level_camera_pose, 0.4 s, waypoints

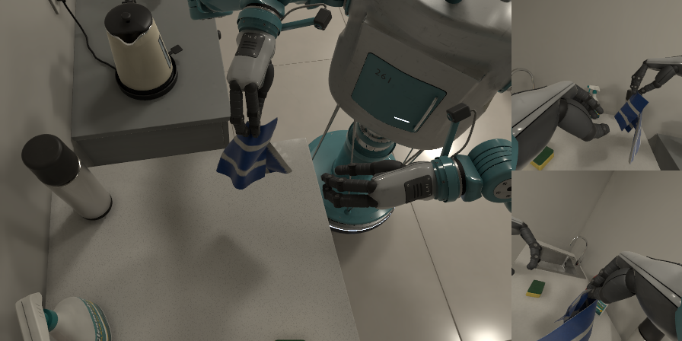R 8 502 312, 2 85 -52, -41 -47 -78, 0, tips 12 41 125, 21 48 125, 6 52 126. L 140 538 249, -70 58 41, 67 34 66, 22, tips 15 -28 125, 21 -65 125, 4 -66 125. Camera 1749, 2 90 43, 100 -3 0
R502626328502585448459453422000t500500500i500500500m500500500 L535635312430558541567534566022t500500500i500500500m500500500

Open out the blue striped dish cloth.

Rt509541476i496474485m499485491 Lm500500501
